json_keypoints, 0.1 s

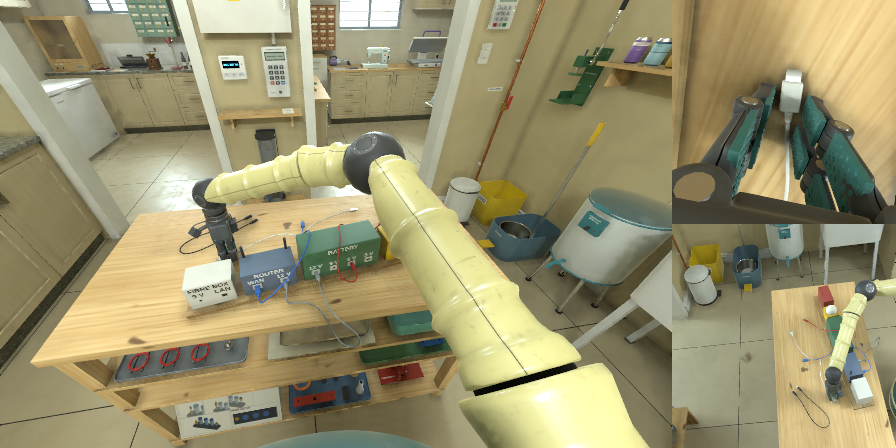R 793 256 20, 0 3 -100, 98 21 0, 27. Base. Camera 135 -12 631, 78 -11 -62, -14 -99 0
{"arm": {"points": [793.2, 252.5, 139.8, 769.7, 251.0, 19.8, 816.0, 261.0, 20.0]}, "base": [0.0, 0.0, 0.000]}

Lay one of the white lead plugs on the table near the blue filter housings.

{"arm": {"points": [793.4, 252.6, 139.8, 767.5, 250.5, 19.8, 818.4, 261.4, 19.9]}, "base": [-0.1, 0.0, -0.001]}
